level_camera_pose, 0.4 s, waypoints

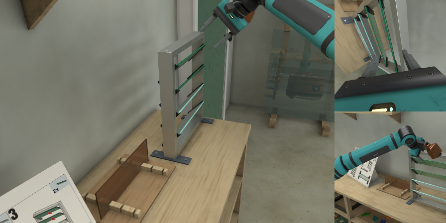R 143 202 976, -64 71 29, -64 -71 29, 66. Camera 638, -2 45 89, 100 4 0
R536551494436571529436429529066

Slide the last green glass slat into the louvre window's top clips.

done
